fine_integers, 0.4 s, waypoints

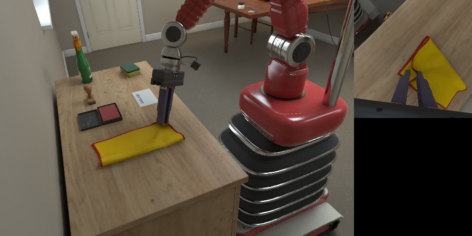R 554 40 887, 32 24 -92, 73 56 40, 18. Camera 769 758 1399, -29 -78 -56, -92 39 -6
55365,3952,88698,12887,26034,5421,1845

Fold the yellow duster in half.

55771,4082,88888,12601,28365,916,2999
